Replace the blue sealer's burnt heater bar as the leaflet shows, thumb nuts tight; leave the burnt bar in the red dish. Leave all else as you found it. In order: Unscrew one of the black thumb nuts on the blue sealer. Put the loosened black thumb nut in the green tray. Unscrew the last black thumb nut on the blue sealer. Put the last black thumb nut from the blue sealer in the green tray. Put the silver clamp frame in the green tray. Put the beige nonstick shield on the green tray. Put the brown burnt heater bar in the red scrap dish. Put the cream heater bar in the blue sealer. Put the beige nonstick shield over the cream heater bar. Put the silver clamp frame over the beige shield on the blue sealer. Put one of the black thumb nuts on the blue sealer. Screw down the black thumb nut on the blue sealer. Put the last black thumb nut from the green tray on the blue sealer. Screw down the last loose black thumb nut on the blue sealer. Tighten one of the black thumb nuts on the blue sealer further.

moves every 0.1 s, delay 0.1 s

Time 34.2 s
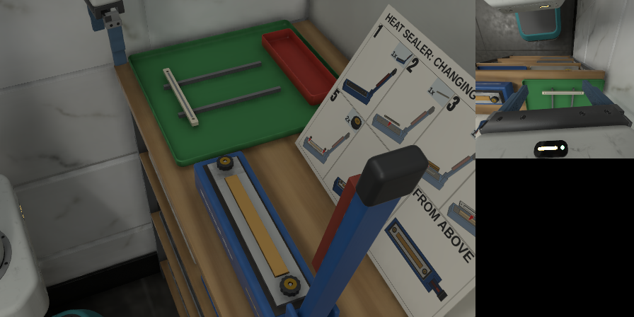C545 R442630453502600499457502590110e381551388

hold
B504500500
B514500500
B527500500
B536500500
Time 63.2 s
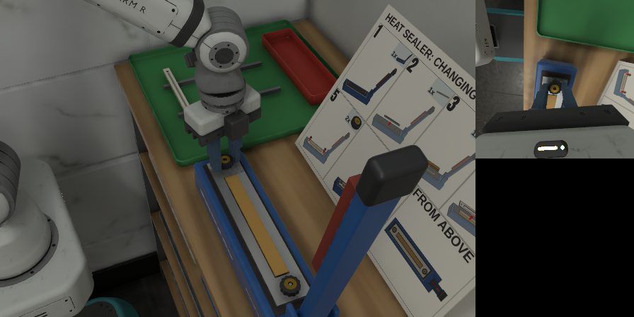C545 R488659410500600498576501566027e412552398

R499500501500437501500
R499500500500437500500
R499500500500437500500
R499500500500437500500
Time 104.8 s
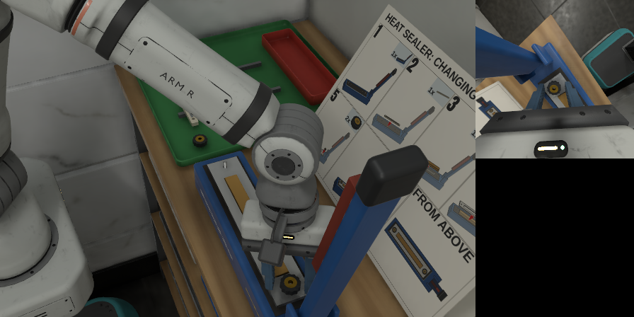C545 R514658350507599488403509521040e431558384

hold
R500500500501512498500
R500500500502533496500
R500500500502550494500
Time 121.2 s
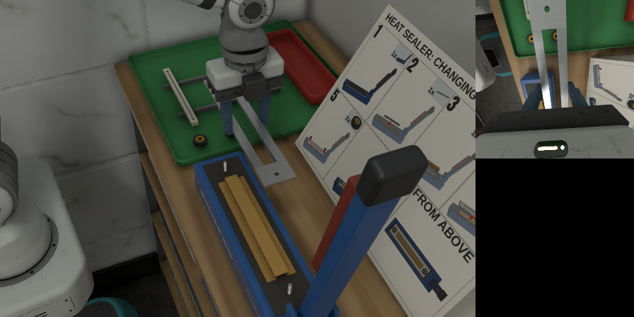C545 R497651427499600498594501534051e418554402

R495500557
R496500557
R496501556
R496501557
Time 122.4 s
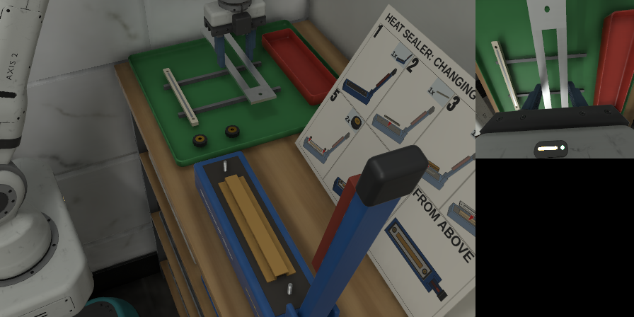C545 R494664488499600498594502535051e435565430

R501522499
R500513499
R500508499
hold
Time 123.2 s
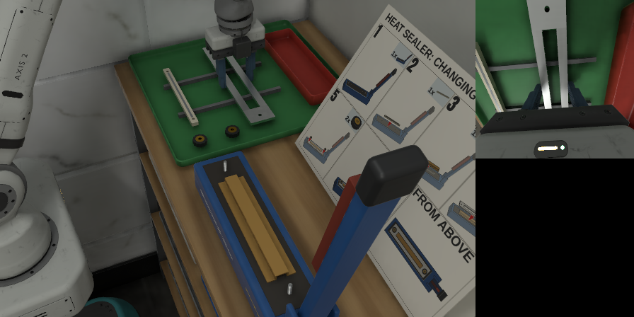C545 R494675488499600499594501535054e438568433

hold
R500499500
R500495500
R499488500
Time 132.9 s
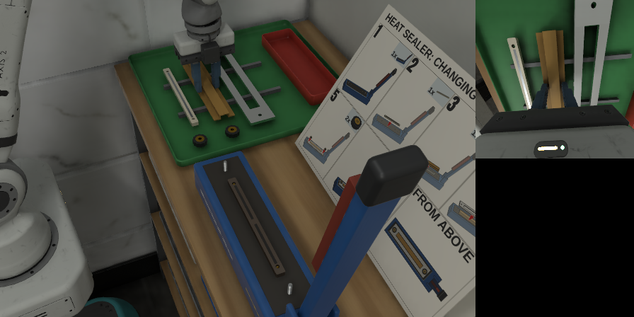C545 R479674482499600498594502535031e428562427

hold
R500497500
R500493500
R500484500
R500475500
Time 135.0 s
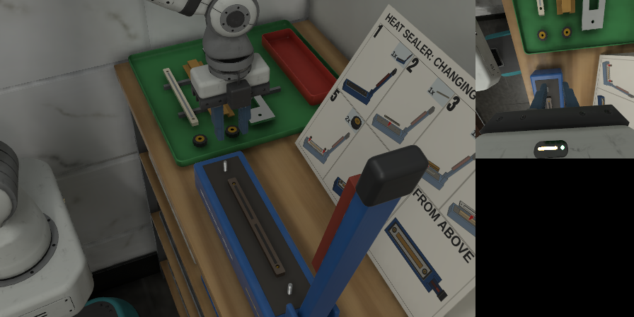C545 R492650417498600500594502534031e412552398

R513500446
R513499445
R512502450
R510507458499501500500
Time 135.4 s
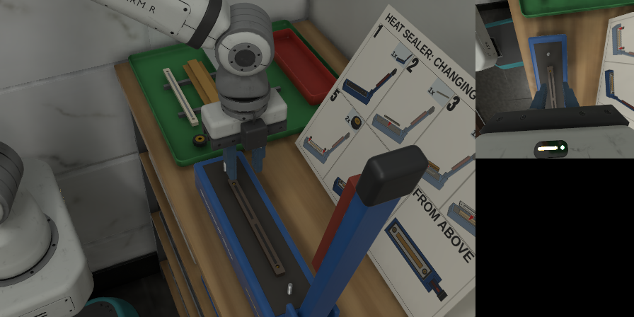C545 R496650395499600500594501534031e415553395

R507512471
R504513485
R501510495
hold
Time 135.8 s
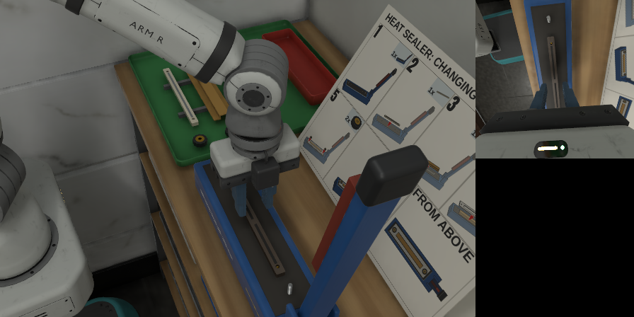C545 R499654382498600499594502533031e419554392

R500501500
hold
hold
R500504500500500500495
R500509500
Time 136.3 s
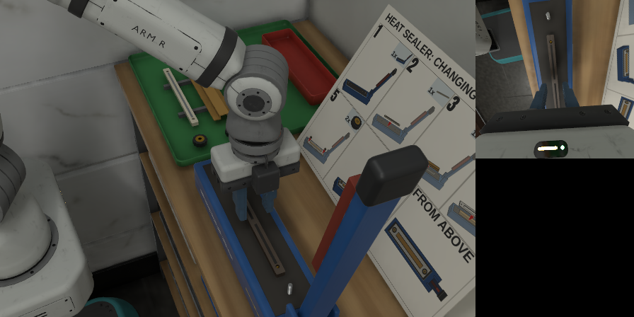C545 R499655382499600499594502533031e420554392

R500513501
R500515501
R500513500
R500510500
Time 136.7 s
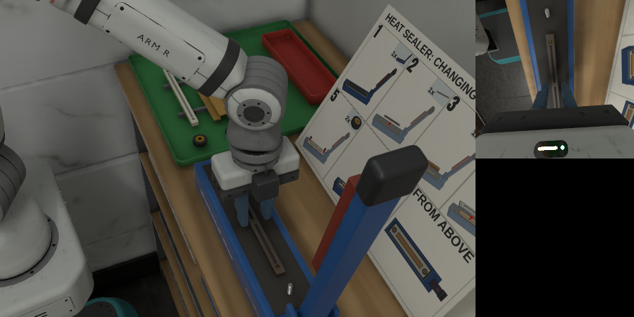C545 R499660382498600499594502533026e422554392

R500506500
hold
hold
hold
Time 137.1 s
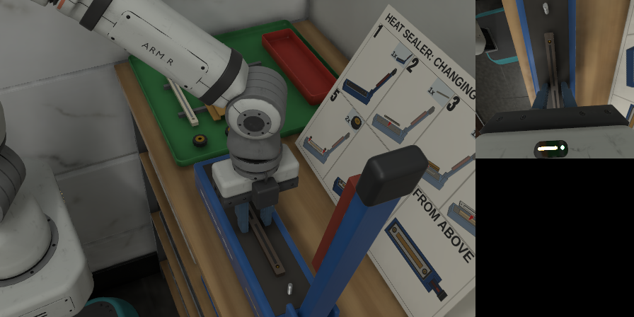C545 R499663382498600499594502533026e424555392

R500499500500500500474
hold
hold
hold
hold
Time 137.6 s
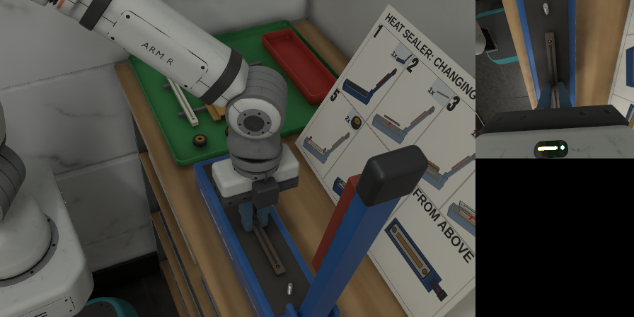C545 R499662382498600499594502533013e424555392

hold
R500498500
R500495500
R500490500
R500486500
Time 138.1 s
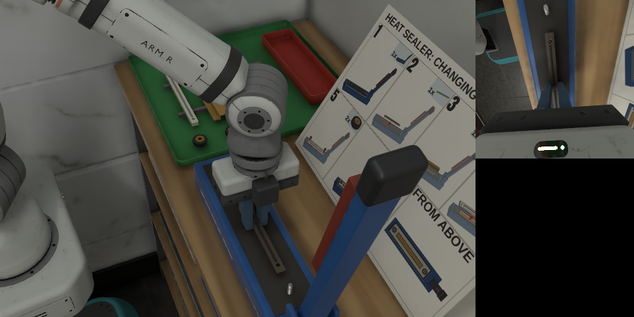C545 R499661382498600499594502533013e423555392

R500485500
R500487500
R500492500
hold
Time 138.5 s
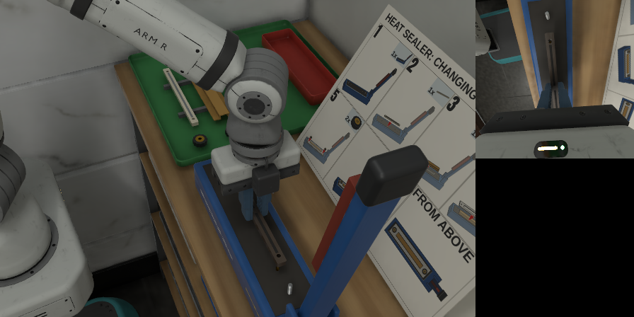C545 R499656382499600499594502533013e421554392

hold
hold
R500495501
R500490503
R501488514
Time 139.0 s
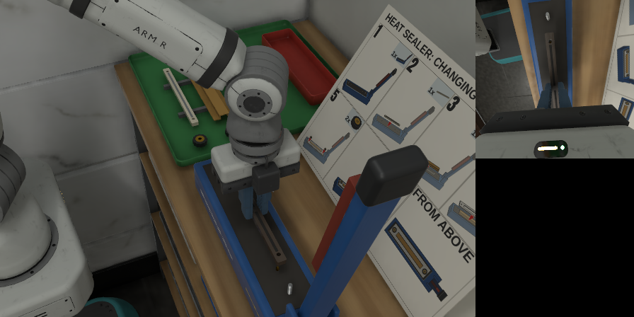C545 R499655382498600499594502533013e420554392

R503490528
R506494542
R508498551
R508500555
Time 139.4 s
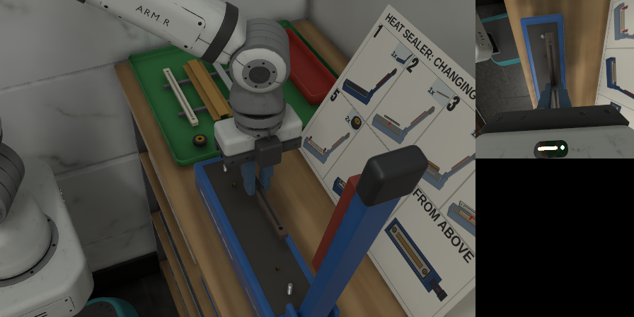C545 R501651392499600498594502533013e419554395

R508501555
R508500555
R509499556
R509499557
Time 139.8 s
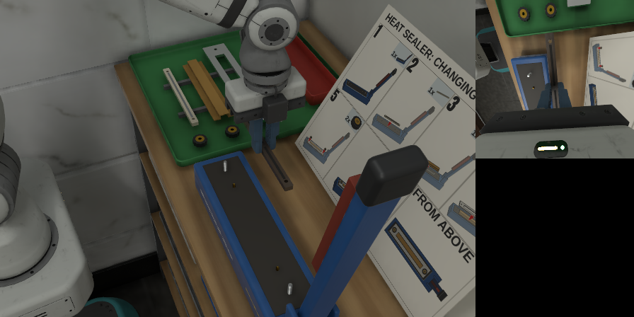C545 R504651415498600498594502533013e424555400

R509499556
R511500556
R512500556
R513501556
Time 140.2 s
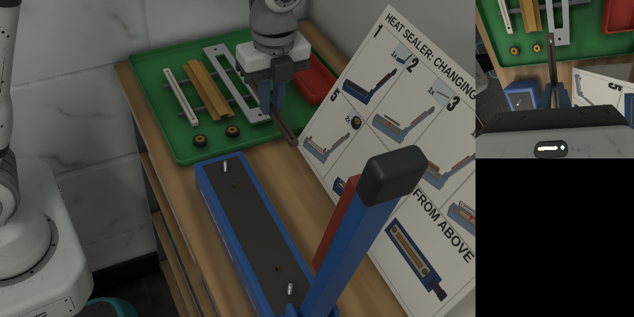C545 R509651438498600498594502533013e431558408

R514500555
R516500554
R517500554
R517500554
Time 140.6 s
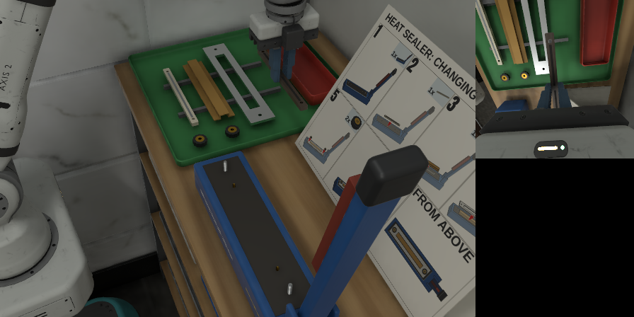C545 R515651461498600498594502533013e440564418

R517500554500499499500
R517500553
R517501553
R516505551
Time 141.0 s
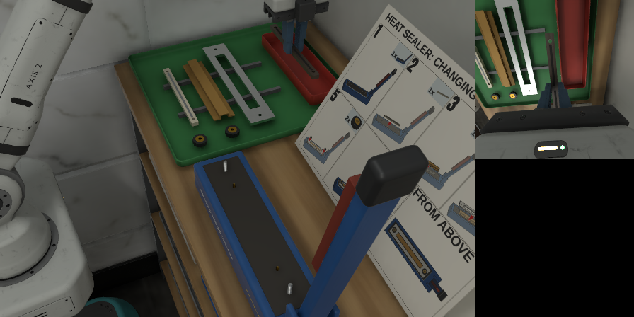C545 R522651480499600498594502533013e450574431

R514512546
R509523531
R504530515
R501525503
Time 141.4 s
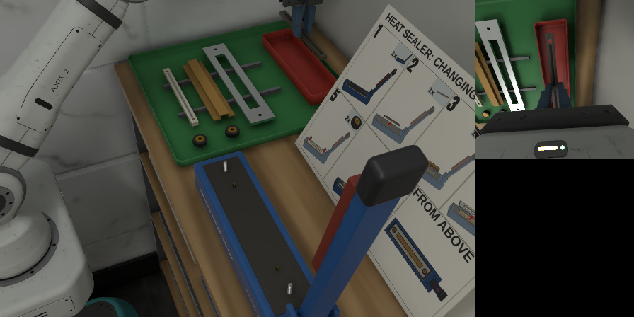C545 R528654500499600498594502534013e458588443

R500516500
R500507500
R500503499
hold
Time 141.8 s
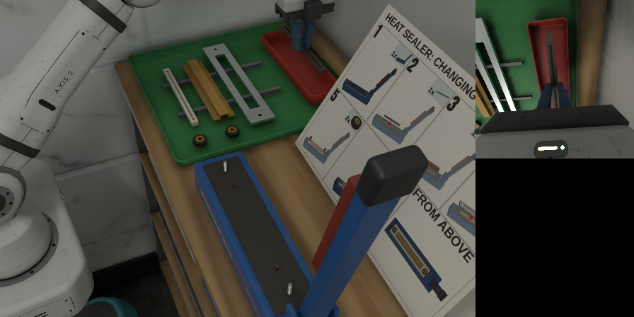C545 R529664502499600498594501534013e459590445

hold
R499503500
R499509499
R499518499500499500500
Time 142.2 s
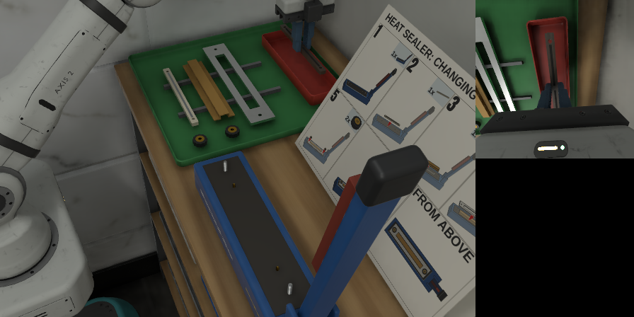C545 R529664502499600498594501534013e459590445

R499524498
R498523499
R499517500
R499511500
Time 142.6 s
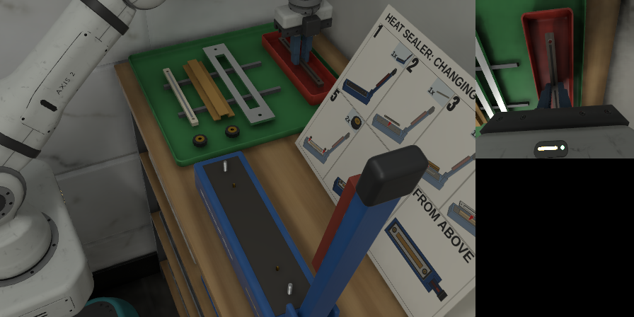C545 R529673501499600498594502534013e460592445

R500507500
R500503500
hold
hold
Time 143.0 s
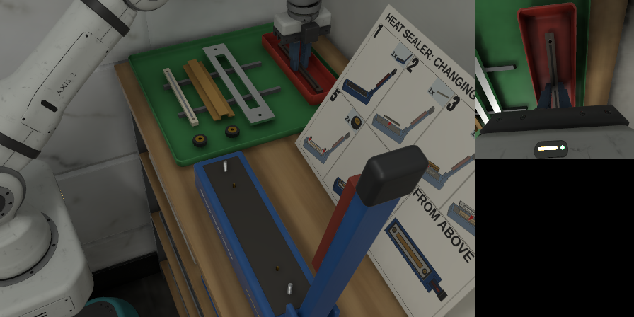C545 R528676501499600499594501534013e461592445

R500502500500500500514
R500502500500500500513
hold
hold
hold
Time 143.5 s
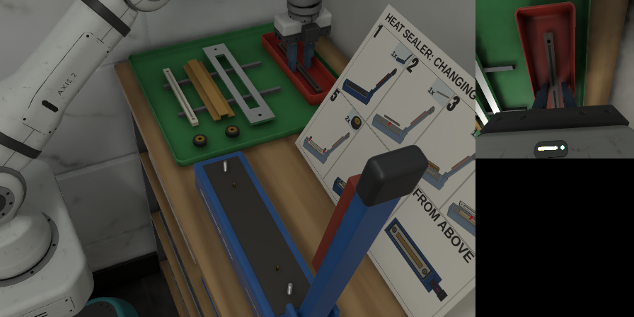C545 R529677501499600499594501534026e461593446

hold
R499498500
R499494500
R500487500
R500480499
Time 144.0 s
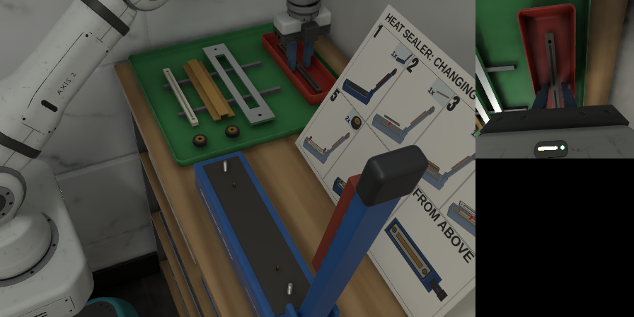C545 R528675501499600499594502534026e460592445

R493476497
R481475493
R468480488
R458489485
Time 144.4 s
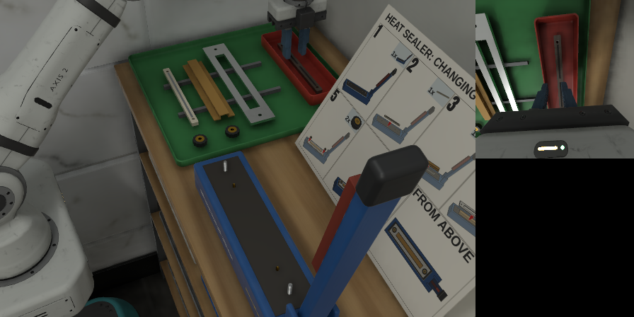C545 R524666500499600499594501534026e457587443

R452497483
R450500483
R450500483
R450499483
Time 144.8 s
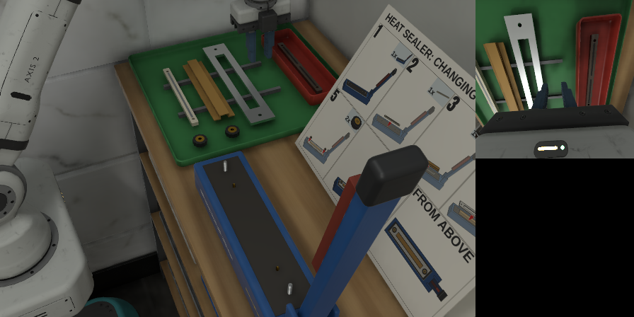C545 R504665493499600499594501534026e443573436

R451500482
R451500482
R451501483500501501500
R451500483
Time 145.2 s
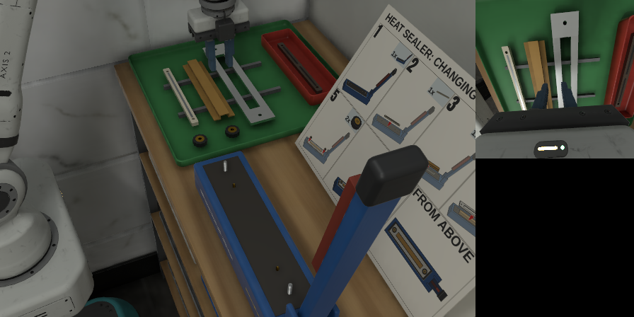C545 R483665486500600499594501534026e430563428

R455500484
R463501487
R474504491
R485507495
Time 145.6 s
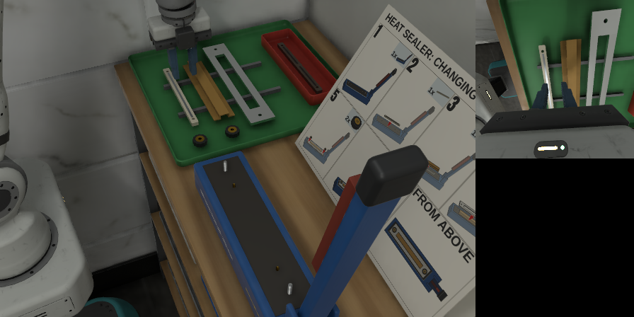C545 R468665481499600499594501534026e419557421

R494506498
R498503499
hold
R500500500
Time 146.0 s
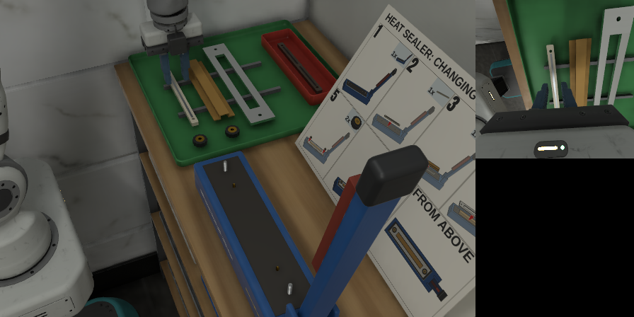C545 R463667480499600499594502534026e417556420

hold
hold
R500504499
R500509498
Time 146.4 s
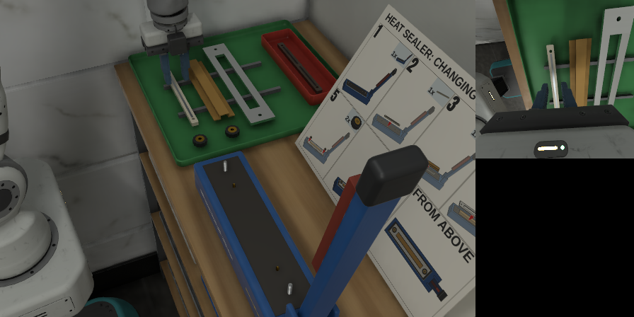C545 R463667480499600499594502534026e417556420

R500513498499499500500
R500514499
R500513500
R500510500
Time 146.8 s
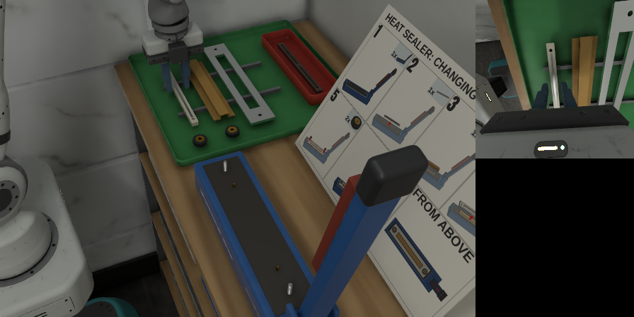C545 R463673479499600498594502534026e419557422

R499506500
hold
R500500500
hold
R500499500501500500474
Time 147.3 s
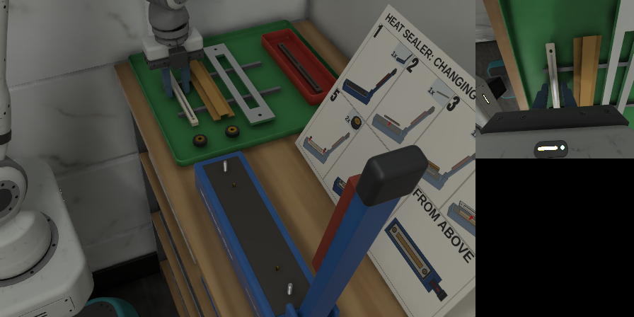C545 R463675479499600498594502535026e420558424

hold
hold
hold
hold
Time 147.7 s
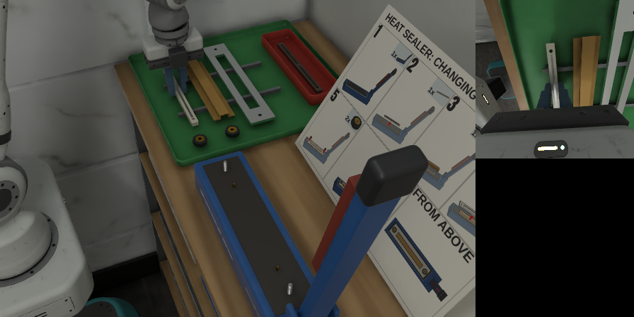C545 R463675479499600499594502534013e420558423

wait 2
R500495500
R500490500
R500481500
R500475500
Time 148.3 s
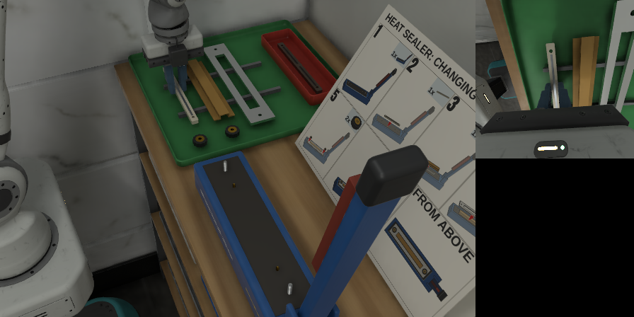C545 R463673479499600499594502535013e419557422

R500476500
R500484500
R500492500
hold
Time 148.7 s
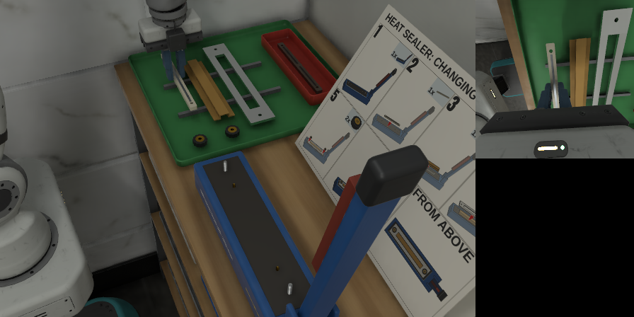C545 R463664479499600499594502535013e416556418

R500499500
hold
hold
R500495500
R501489498
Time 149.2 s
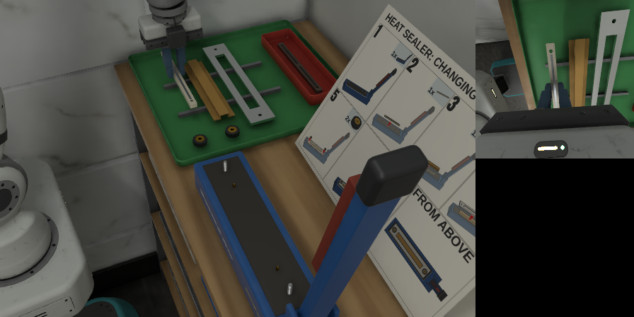C545 R463663480499600499594502535013e416556418

R503479493
R506472485
R511474470
R516481457499500500500
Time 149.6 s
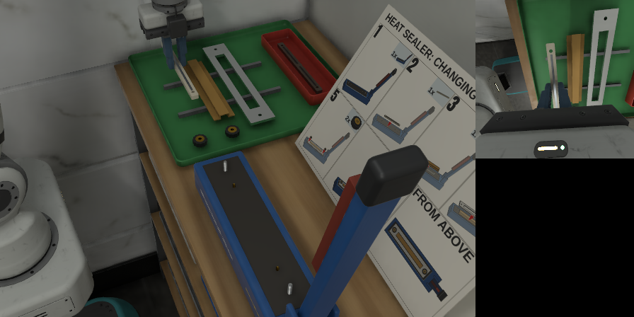C545 R465654475499600499594501535013e413554414

R519490450
R520496448
R521500447
R521501446
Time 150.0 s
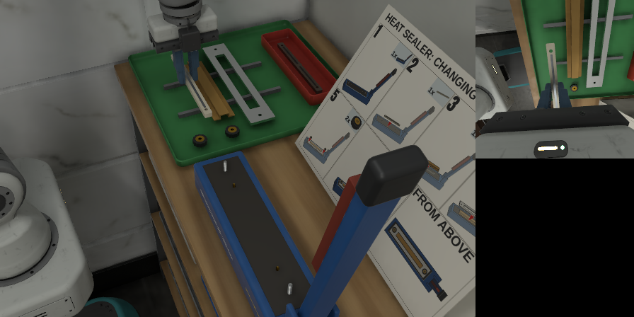C545 R472651455498600499594502535013e409552405

R521501447
R521500447499501499500
R520500447
R520500447
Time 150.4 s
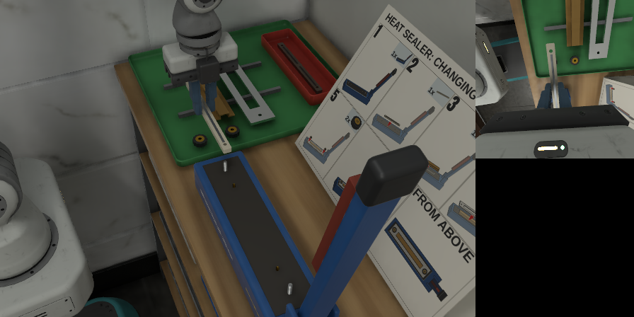C545 R480651433499600499594502534013e406552400

R521501447
R522501446
R522501446
R521500446499501500500
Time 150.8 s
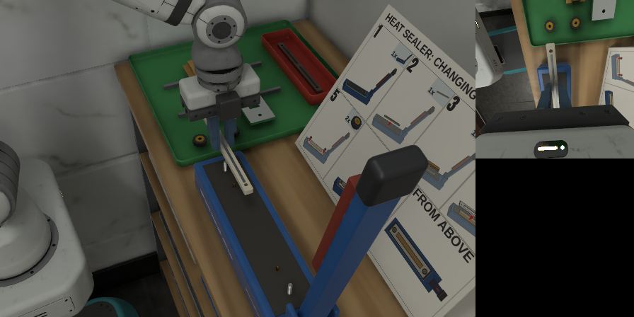C545 R488651411499600499594501534013e408552397

R521500448
R520502451
R515511462
R510519475
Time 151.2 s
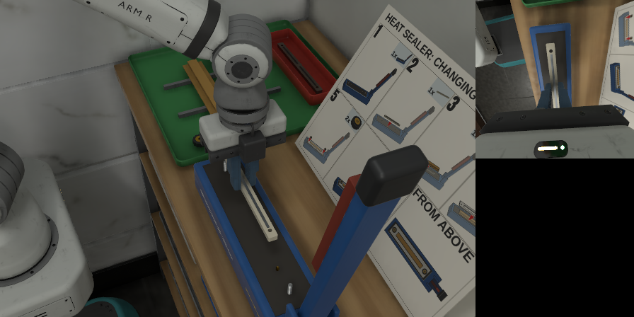C545 R496651390499600499594502533013e414553395

R505519488
R502515496
R500508499
R500503500
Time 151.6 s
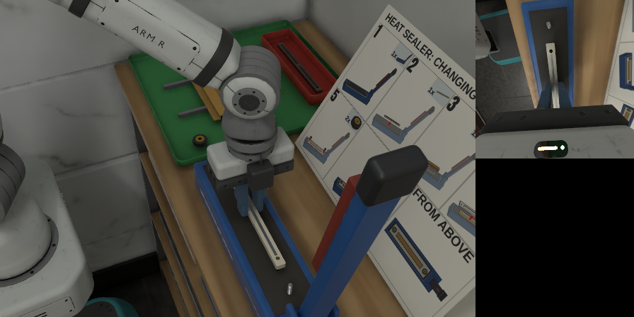C545 R498659386499600498594502533013e420554393

hold
hold
R500502500
R500505500
R500507500
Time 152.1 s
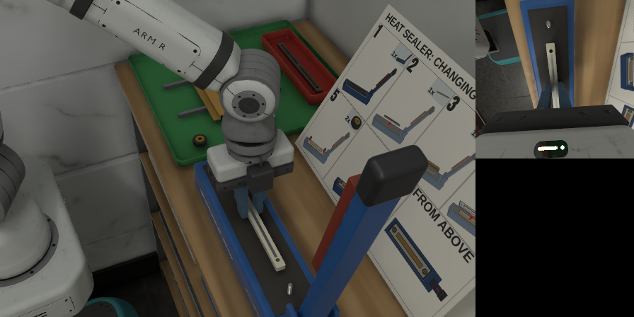C545 R498659386499600498594502533013e420554393

R500507500
R500506500
R500505500
R500503500
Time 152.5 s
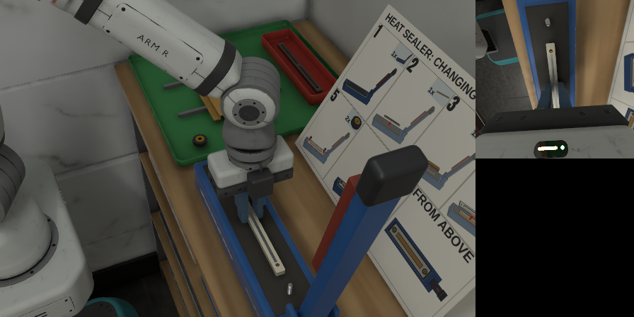C545 R498662386499600498594502533013e422554393

hold
R500501500500500500500
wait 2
R500501500500500500520
hold
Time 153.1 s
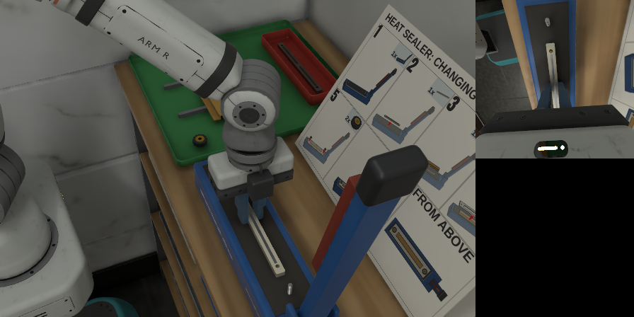C545 R498663386499600499594502533013e422554393

hold
hold
hold
hold
